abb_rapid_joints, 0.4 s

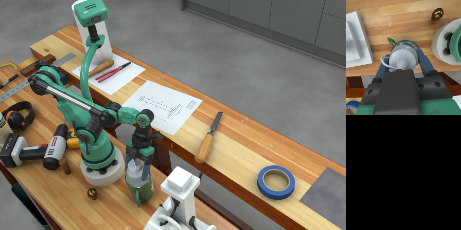R joints 16 -23 120 -23 100 112, 136 -112 124, -27 -32 -91, -77 64 0, 56. Camera 300 -728 962, -4 71 -71, 100 -3 -9
MoveAbsJ [16.3,-23.5,120.3,-23.1,99.9,111.6], vmax, fine, tool0;
g_MoveTo 55.7;

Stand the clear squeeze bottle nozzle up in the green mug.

MoveAbsJ [16.4,-22.3,121.8,-23.1,99.8,111.6], vmax, fine, tool0;
g_MoveTo 75.7;
